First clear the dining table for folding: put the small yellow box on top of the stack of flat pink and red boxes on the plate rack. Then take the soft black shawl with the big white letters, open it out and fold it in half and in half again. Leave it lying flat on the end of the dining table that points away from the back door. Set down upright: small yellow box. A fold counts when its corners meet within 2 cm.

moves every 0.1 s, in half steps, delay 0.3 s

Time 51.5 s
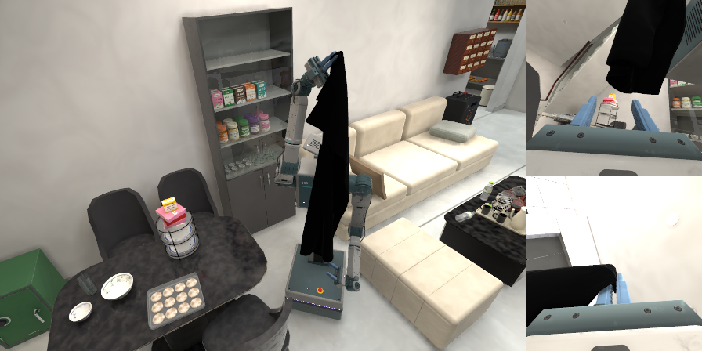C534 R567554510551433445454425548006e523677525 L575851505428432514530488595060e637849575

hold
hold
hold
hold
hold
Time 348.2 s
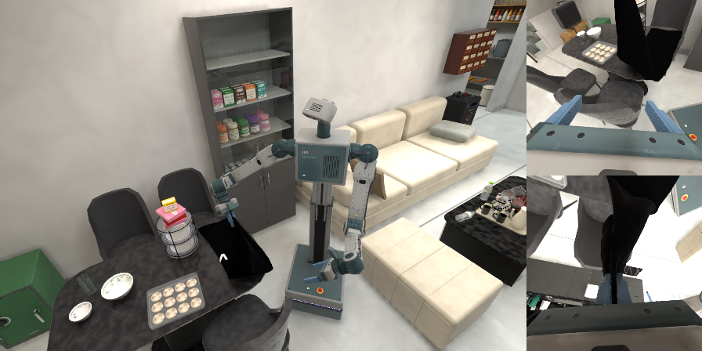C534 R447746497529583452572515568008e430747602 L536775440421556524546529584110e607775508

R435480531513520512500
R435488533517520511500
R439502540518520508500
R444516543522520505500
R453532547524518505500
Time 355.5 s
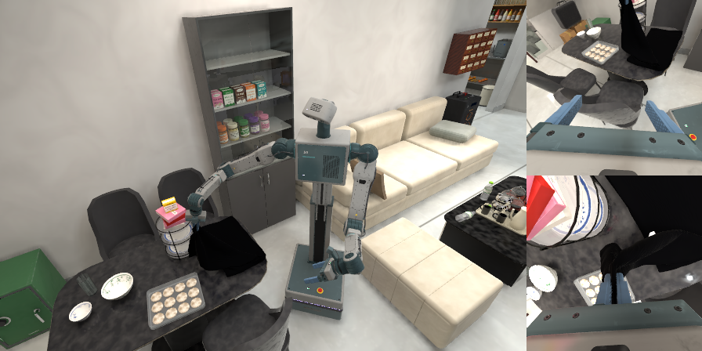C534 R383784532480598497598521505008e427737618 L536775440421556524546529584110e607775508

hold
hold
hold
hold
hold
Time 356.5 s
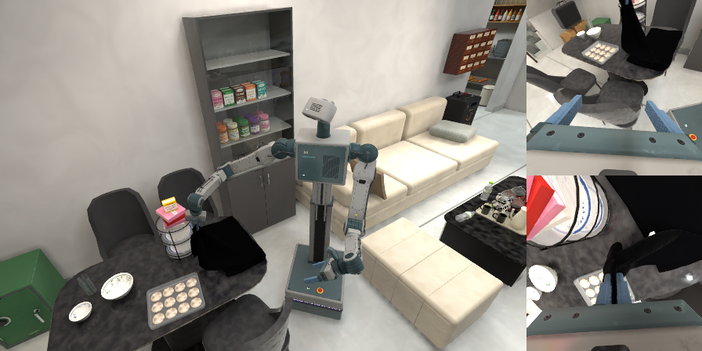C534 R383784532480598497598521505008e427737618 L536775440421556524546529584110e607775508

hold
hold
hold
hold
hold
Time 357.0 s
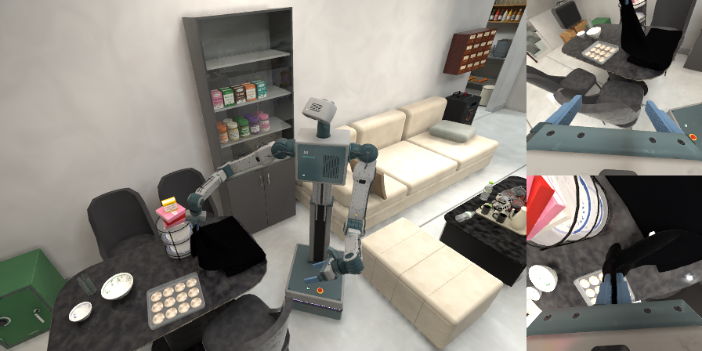C534 R383784532480598497598521505008e427737618 L536775440421556524546529584110e607775508

hold
hold
hold
hold
hold
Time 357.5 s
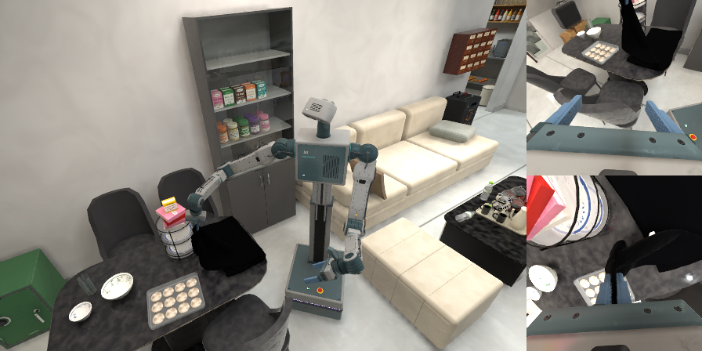C534 R383784532480598497598521505008e427737618 L536775440421556524546529584110e607775508

hold
hold
hold
hold
hold
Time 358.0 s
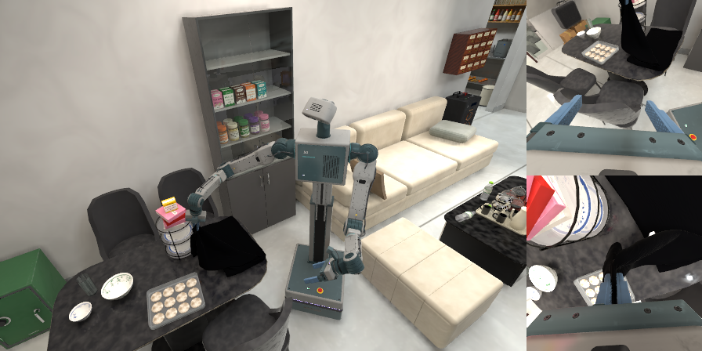C534 R383784532480598497598521505008e427737618 L536775440421556524546529584110e607775508

hold
hold
hold
hold
hold
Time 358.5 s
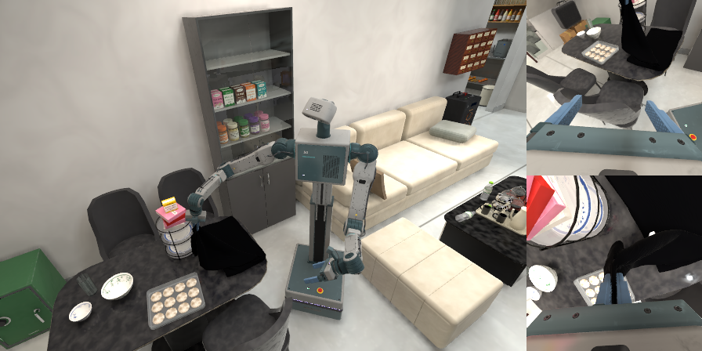C534 R383784532480598497598521505008e427737618 L536775440421556524546529584110e607775508

hold
hold
hold
hold
hold
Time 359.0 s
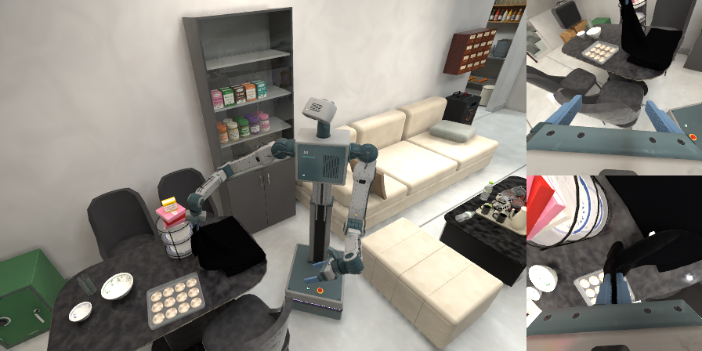C534 R383784532480598497598521505008e427737618 L536775440421556524546529584110e607775508

hold
hold
hold
hold
hold
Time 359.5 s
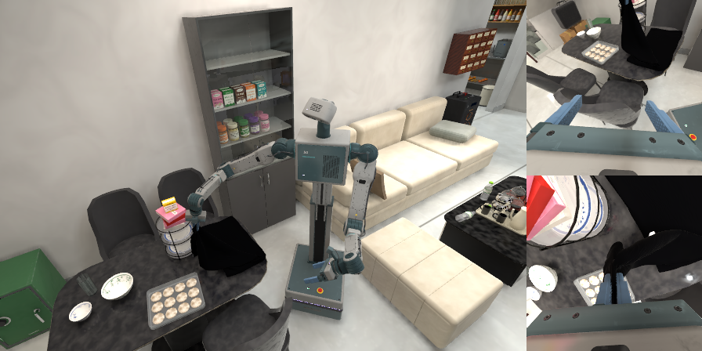C534 R383784532480598497598521505008e427737618 L536775440421556524546529584110e607775508

hold
hold
hold
hold
hold
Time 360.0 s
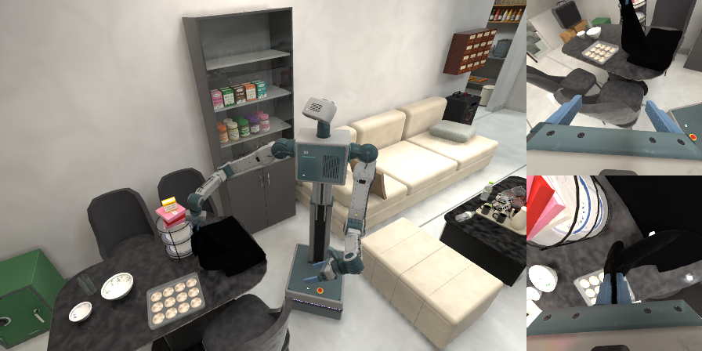C534 R383784532480598497598521505008e427737618 L536775440421556524546529584110e607775508

hold
hold
hold
R503498503
R498514502498500500500
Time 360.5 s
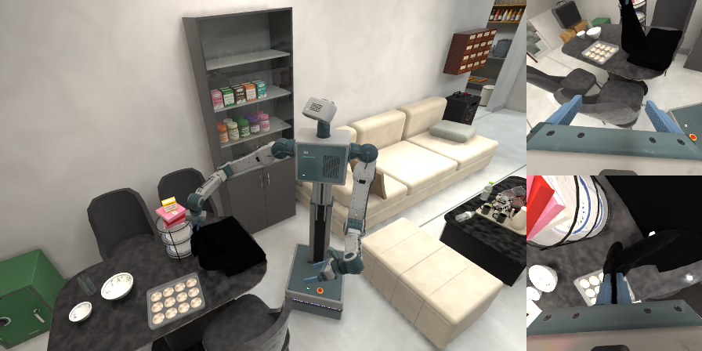C534 R383784532480598497598521505008e427737618 L536775440421556524546529584110e607775508

R497532505496500501500
R501546512498500498500
R509546521502498498500
R519542531505496497500
R527536537509494496500
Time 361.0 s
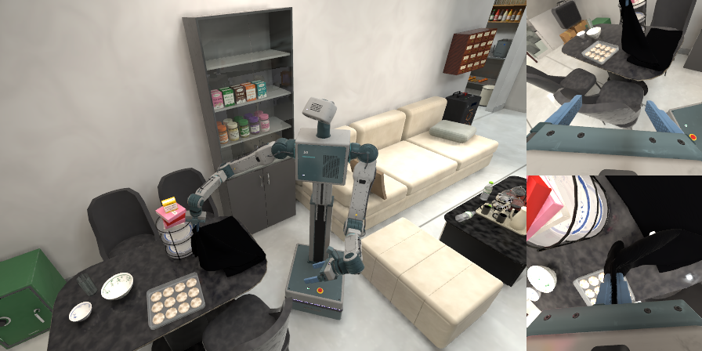C534 R382786532480598496598520505008e427738618 L536775440421556524546529584110e607775508

R532532542513492495500
R534528544515492495500
R535524546517492494500
R535522548517490492500
R534520550517490492500
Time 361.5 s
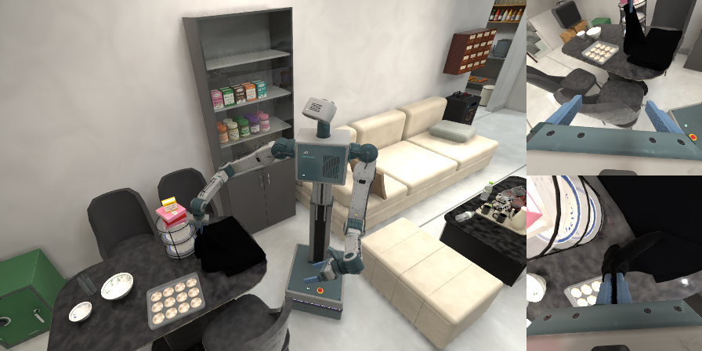C534 R385796538483599500598517508008e428739622 L536775440421556524546529584110e607775508

R534520552517490492500
R534520552519490494500
R530518555519490494500
R528518553519490494500
R526516552517492494500
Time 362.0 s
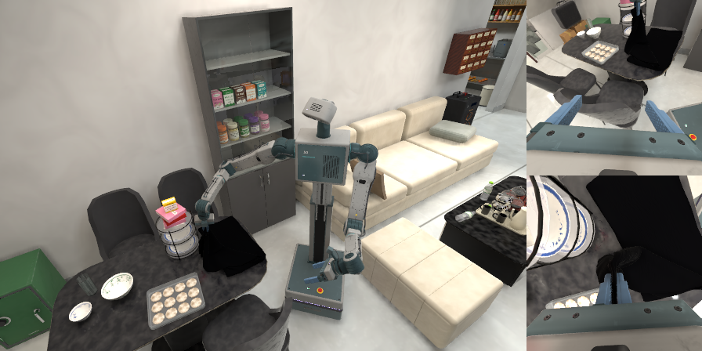C534 R392802548488599511598510516008e429737627 L536775440421556524546529584110e607775508

R518510537513494495500
R509502521
hold
R503496503
hold
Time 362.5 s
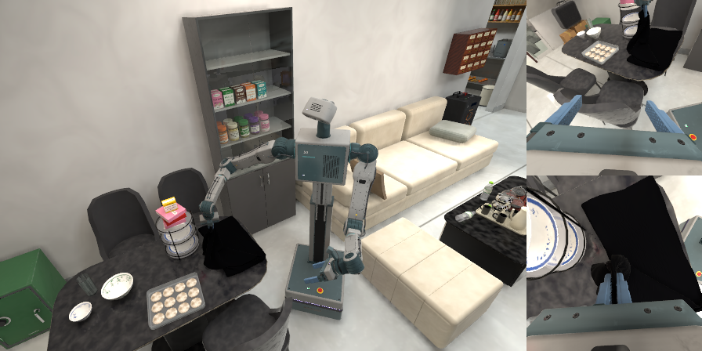C534 R398807558490597523597504523008e429736631 L536775440421556524546529584110e607775508

hold
R503496503500498498500
hold
hold
hold
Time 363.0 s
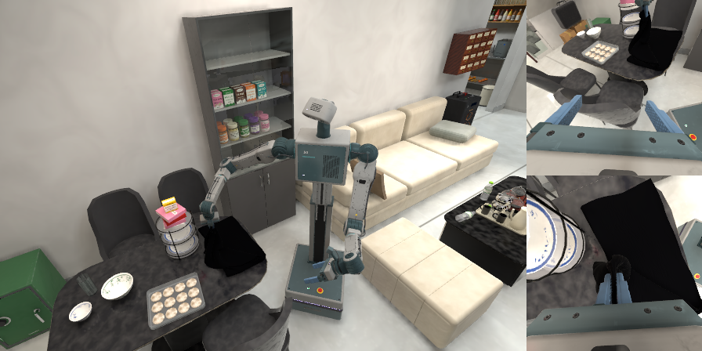C534 R398807559491597524597503524008e430736631 L536775440421556524546529584110e607775508

hold
R497508515497486495500
R491518526492472490500
R486524538489460486500
R485522536487456487500
R485520532490456490500
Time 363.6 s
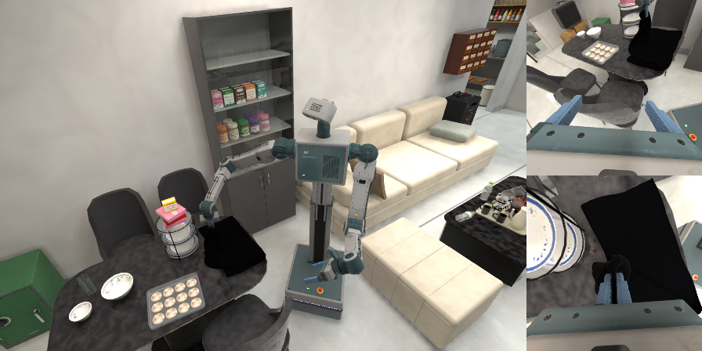C534 R397808560492597523596502528008e429735632 L536775440421556524546529584110e607775508

R484520528490456494500
R483520526492454500500
R483520524495454503500
R485520524497452505500
R483522526497454505500
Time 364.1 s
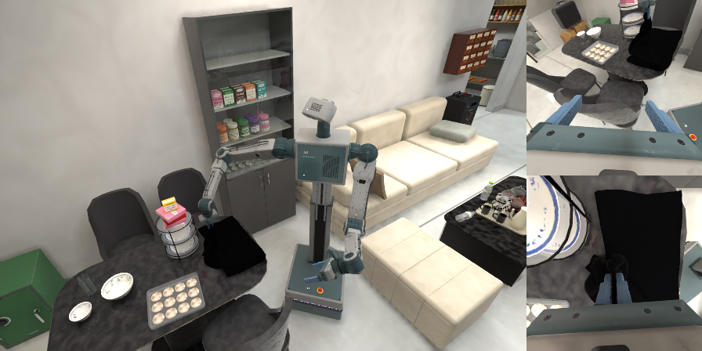C534 R393814567494599513582498557008e425719636 L536775440421556524546529584110e607775508

R483520526499454506500
R485520526500454508500
R485518524502454510500
R485518524502454510500
R487518523504454509500
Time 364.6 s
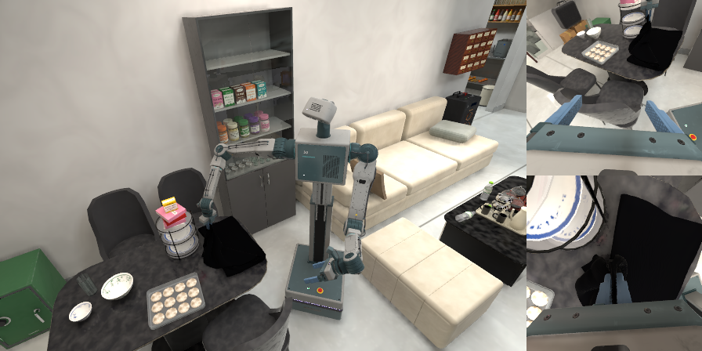C534 R389820572487599507558502581007e424712636 L536775440421556524546529584110e607775508

R487518523504454509500
R487518523504454509500
R487518523504454509500
R489518523504454509500
R489518523504454509500
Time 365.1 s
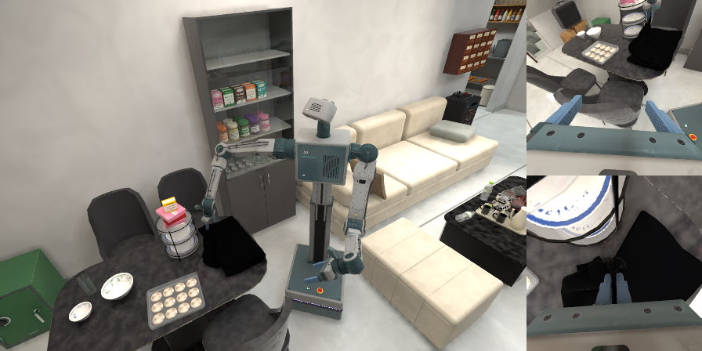C534 R386825576479598503530503595007e424712638 L536775440421556524546529584110e607775508

R488516521505454511500
R486516521505454511500
R486516521505454511500
R486516521505456511500
R486516521507456513500
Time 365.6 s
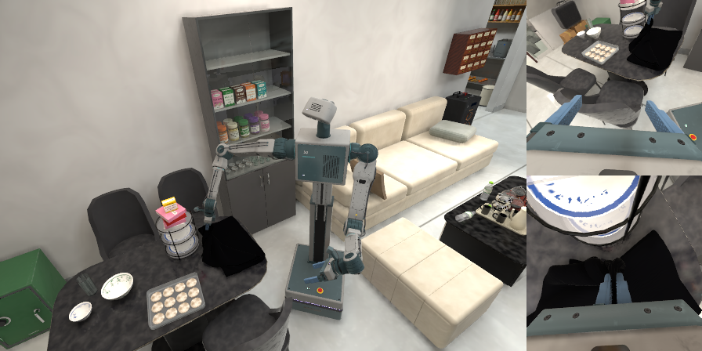C534 R382830581472596498496501600007e426713641 L536775440421556524546529584110e607775508

R486516521507456513500
R486516521507456513500
R486514519507456513500
R486512519507456515500
R486512519508456517500
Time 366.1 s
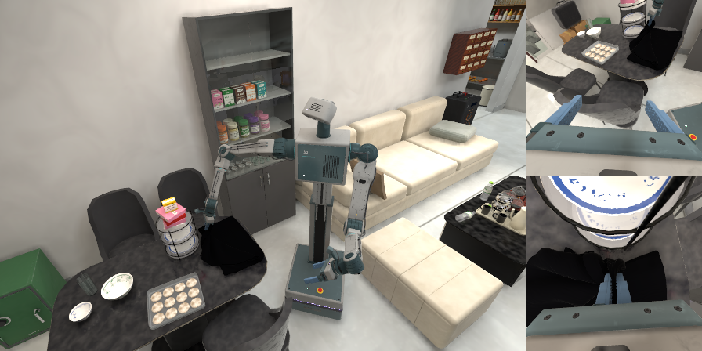C534 R378835585466593490461495592007e428717645 L536775440421556524546529584110e607775508

R486512519508456517500
R486514521508456517500
R486512519510456516500
R486512519510458518500
R485512518512458518500
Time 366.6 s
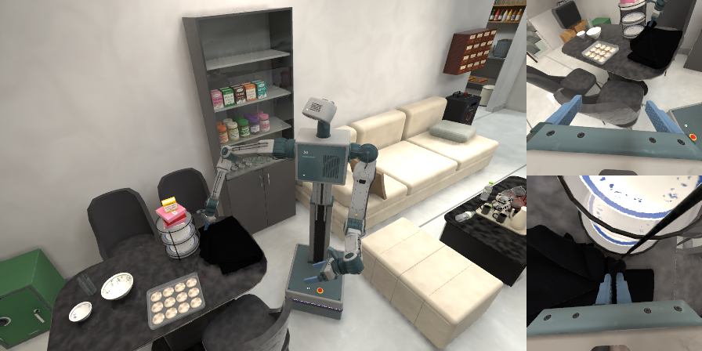C534 R375839589460590483434485574007e431721648 L536775440421556524546529584110e607775508

R488512519513460520500
R487512517513460520500
R489510517514460519500
R490510519516460519500
R489510517516462519500
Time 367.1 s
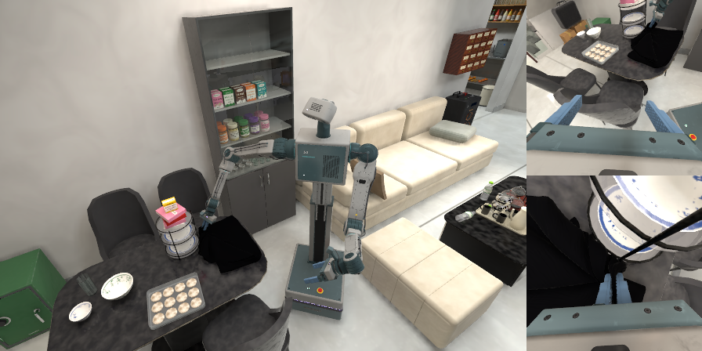C534 R371842593455586477418470548007e435726651 L536775440421556524546529584110e607774507

R495508513511474514500
R497502507
hold
hold
hold
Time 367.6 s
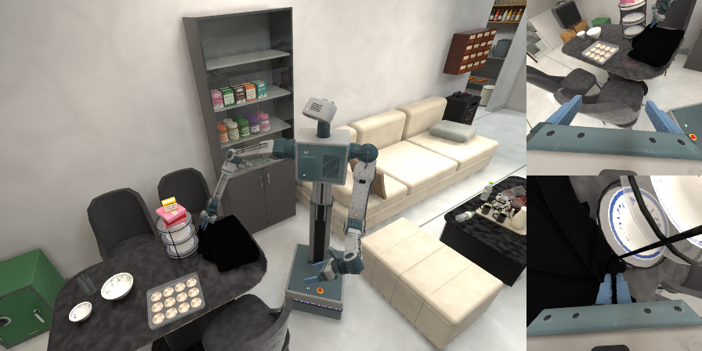C534 R369845596451583473413457524007e438732653 L536775440421556524546529584110e607774507

R507490494497512495500
R512484487491526488500
R516480480488536484500
R518478480486540483500
R522478479488540482500
R522478481488542482500
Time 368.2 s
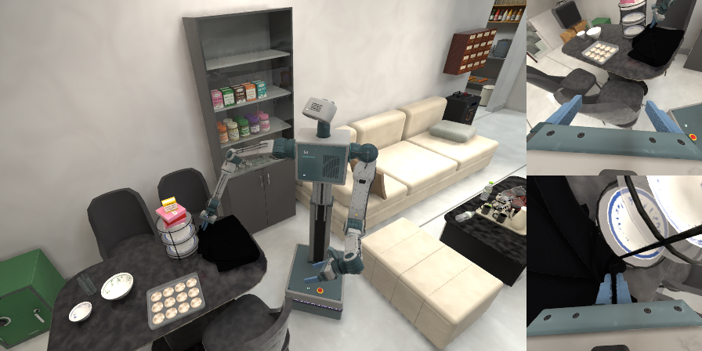C534 R369844595452584474413459529007e438731653 L536775440421556524546529584110e607774507

R522478481488542484500
R522480481488544484500
R520478479488544484500
R522478479488544484500
R522476479488544484500
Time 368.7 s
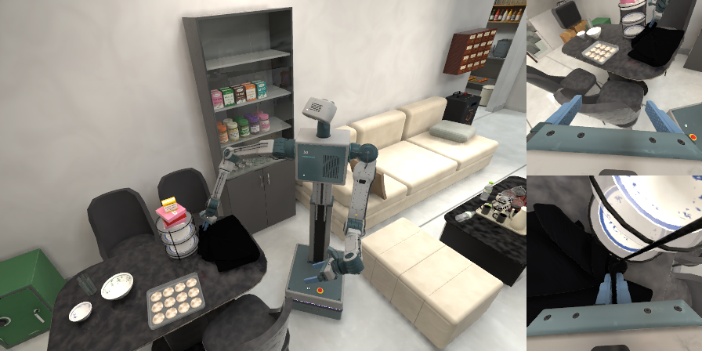C534 R373841590456588480422474557007e434725650 L536775440421556524546529584110e607774507

R522476479490544484500
R522476479491544486500
R522474479491544486500
R522476479491544488500
R520474479493544487500
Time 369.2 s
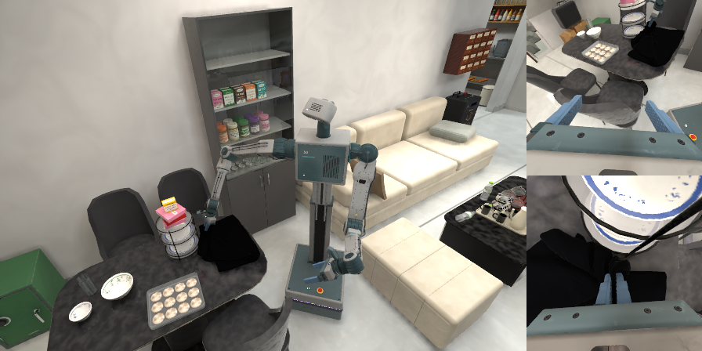C534 R377837585461591487443488581007e431721647 L536775440421556524546529584110e607775507

R520474479493546487500
R520472481493546487500
R520472481493546487500
R520472481495546487500
R520472481495546489500
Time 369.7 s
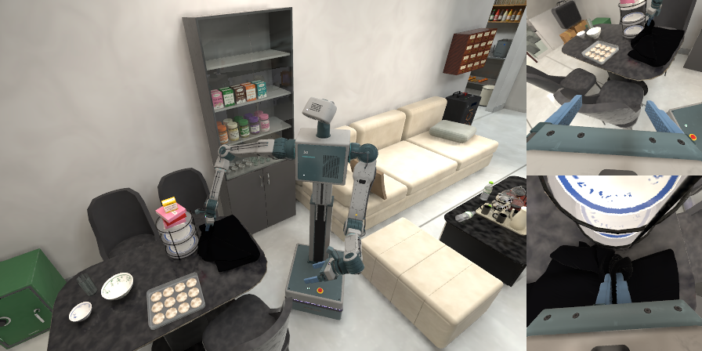C534 R381832580468594493472497596007e428717643 L536775440421556524546529584110e607775508

R521472483497546488500
R519472484498546490500
R519472484498546490500
R519470484498546490500
R519468484498546490500
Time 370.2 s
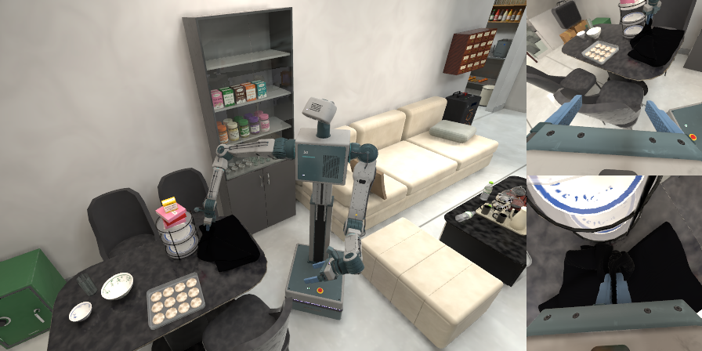C534 R385827576474597499503502600007e426715640 L536775440421556524546529584110e607775508

R520466481498546490500
R522464477498546490500
R523460472498546490500
R524456468498546490500
R529448463498546490500
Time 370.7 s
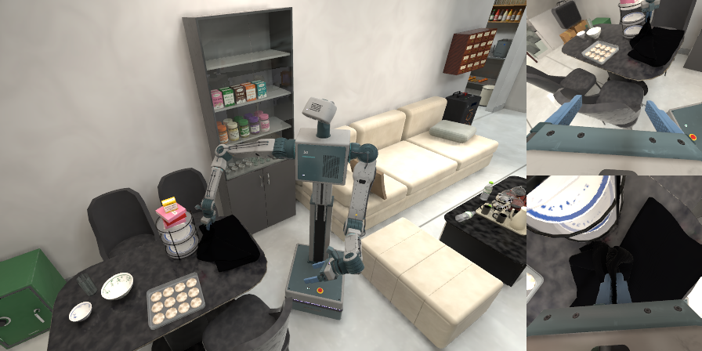C534 R389821572484599506540501592007e424714638 L536775440421556524546529584110e607775508

R533442456498546490500
R536434451498542492500
R537430447498538492500
R537426447498530492500
R537426447496524493500
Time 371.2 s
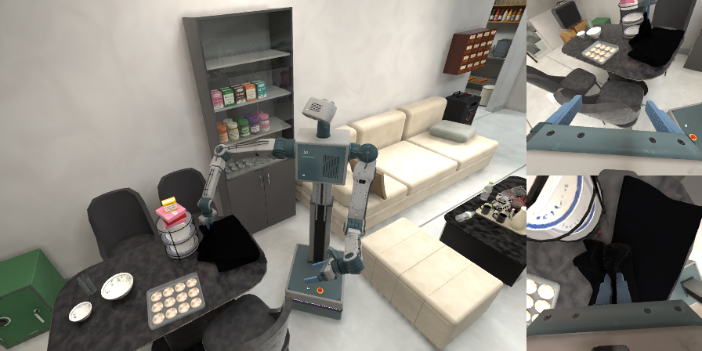C534 R394812564494599508568498573007e423713635 L536775440421556524546529584110e607775508

R539428446495518495500
R539428444493514495500
R539428444491508496500
R539428444489504496500
R539428444487500497500
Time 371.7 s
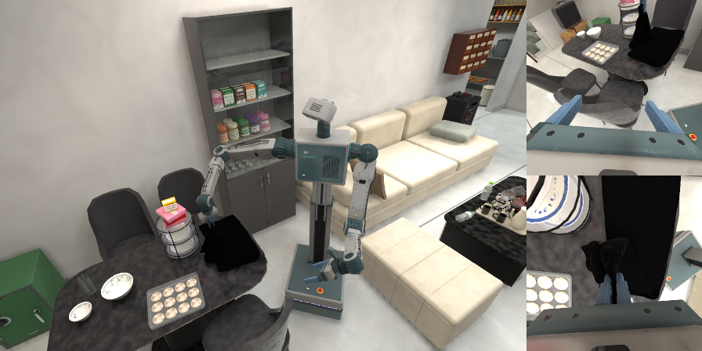C534 R401797551501600507583496556007e422714632 L536775440421556524546529584110e607775508

R541428444487498497500
R541428446485496497500
R543428445485496497500
R544428447483496496500
R544426447483494496500
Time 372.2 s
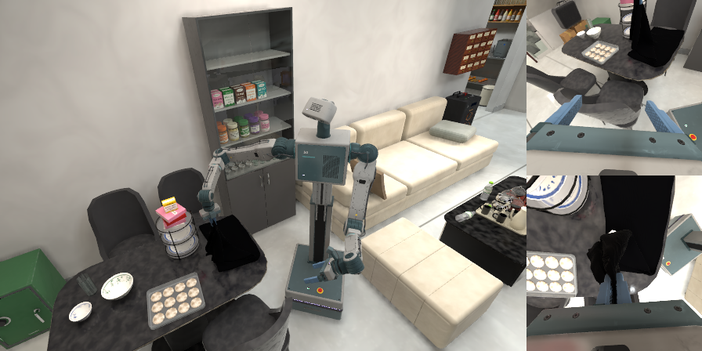C534 R409782538504600499584497554007e422717628 L536775440421556524546529584110e607775508

R546426449480494494500
R548426448480492492500
R550428448478492493500
R552430448477490491500
R555434445476490491500
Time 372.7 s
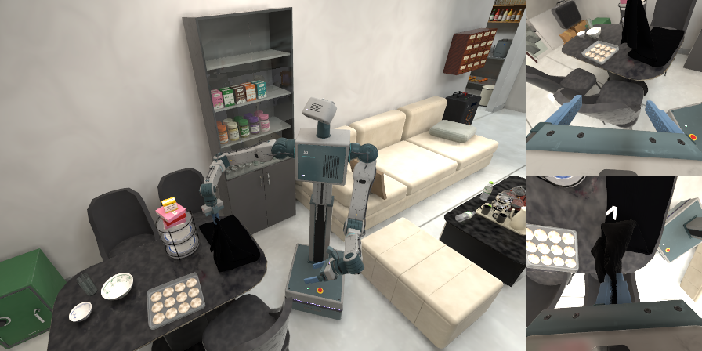C534 R419767526508599487581502558007e422722624 L536775440421556524546529584110e607775508

R559440442473488490500
R564448437471486488500
R569458432469484488500
R572466429467484489500
R569472434469484490500
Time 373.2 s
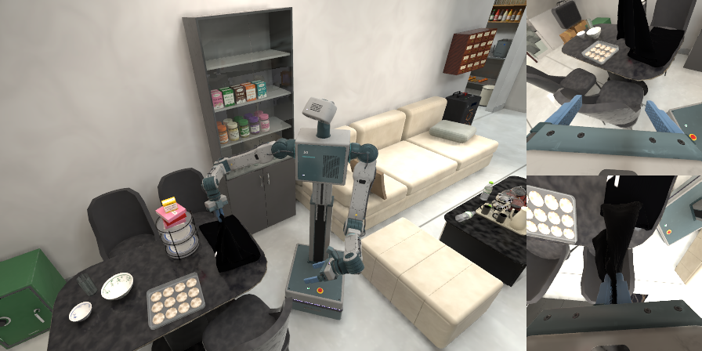C534 R430753514516594471577506563007e423729616 L536775440421556524546529584110e607775508

R549480454478488493500
hold
hold
hold
hold
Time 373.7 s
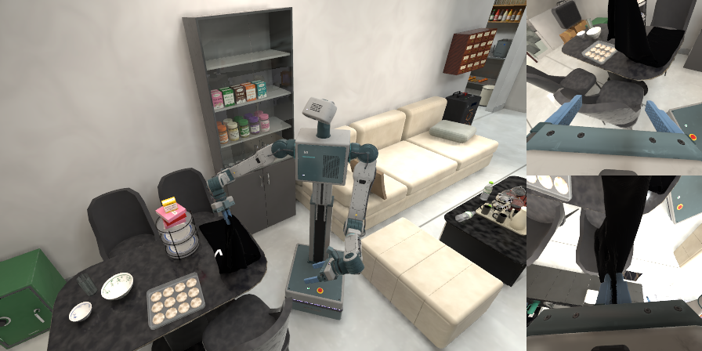C534 R443746500528584455571514570007e427742605 L536775440421556524546529584110e607775508

hold
hold
hold
R504496501498498502500
hold
